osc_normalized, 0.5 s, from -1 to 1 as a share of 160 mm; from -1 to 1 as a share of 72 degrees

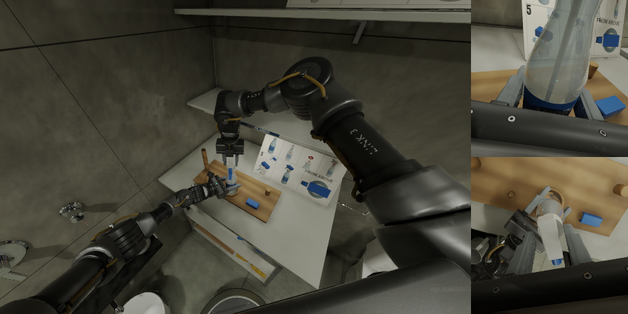R 613 -90 1082, -1 0 -100, -25 -97 0, 40. L 616 -111 940, 32 -93 -17, -95 -32 0, 57. Base. Head -11 44. Camera 131 -16 1590, 71 -14 -69, -19 -98 0

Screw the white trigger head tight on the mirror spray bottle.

[0.002, 0.002, -0.011, 0.000, 0.001, 0.003, 1.00, 0.000, 0.000, 0.000, 0.000, 0.000, 0.000, 0.13, 0.000, 0.000, 0.000, 0.000, 0.000]
